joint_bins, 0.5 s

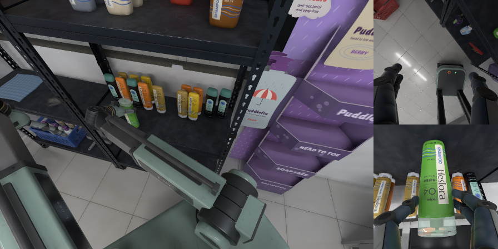R joints -24 86 139 -48 -69 -13, 698 -63 175, 57 -51 -64, 67 75 0, 60, tips 0 -39 145, 12 38 146, -12 37 146. L joints 12 108 146 0 -108 79, 577 278 301, 0 0 -100, 0 -100 0, 126, tips 0 75 145, 12 -74 147, -12 -74 147. Torso joints 580. Camera 25 -37 823, 52 -30 -80, -50 -87 0

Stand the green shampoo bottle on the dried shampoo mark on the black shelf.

146 123 59 131 148 116 91 128 128 128 128 128 128 128 128 128 128 128 128 128 128 128 255 128 128 128 128 128 128 128 128 128 128
